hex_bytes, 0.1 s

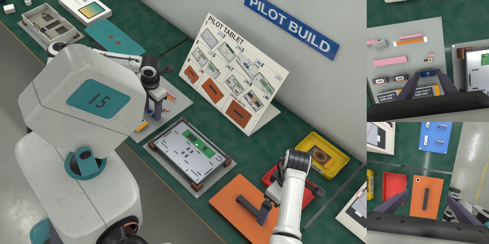R 311 1148 540, 0 100 0, -73 0 -69, 128. L -88 1292 1009, 0 100 0, 69 0 -72, 60. Base. Camera 1313, 2 80 60, 100 -3 0

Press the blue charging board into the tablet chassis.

800800800800800800000800800800800800800874800800800
